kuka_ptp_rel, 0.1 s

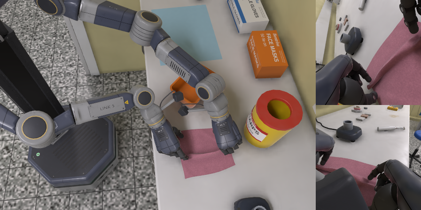R joints -24 72 -80 37 24 -69 125, 645 171 27, 34 37 -86, 75 -66 1, 42, tips 15 8 124, 15 86 125, 7 43 74, -10 40 66, -21 39 59. L joints 26 73 -70 34 74 -46 -45, 753 266 26, 23 25 -94, -75 66 -1, 12, tips 15 -28 124, 15 -66 126, 7 -43 74, -10 -40 66, -21 -39 59. Torso joints 568. Camera 790 -129 900, -31 37 -87, 77 64 -1

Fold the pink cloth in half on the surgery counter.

R: PTP_REL {A1 0.46, A2 -0.12, A3 0.01, A4 0.12, A5 -0.08, A6 0.28, A7 -0.20}
R: GRIP(44.3)
R: SET_thumb({thumb_x 0.0, thumb_y -3.3, thumb_z 0.0})
R: SET_index({index_x -1.1, index_y 2.9, index_z 0.0})
L: PTP_REL {A1 0.40, A2 -0.14, A3 -0.06, A4 0.49, A5 -0.11, A6 -0.06, A7 0.08}
L: GRIP(14.5)
L: SET_thumb({thumb_x 0.6, thumb_y 2.8, thumb_z -0.3})
L: SET_index({index_x 0.2, index_y -3.0, index_z 0.0})
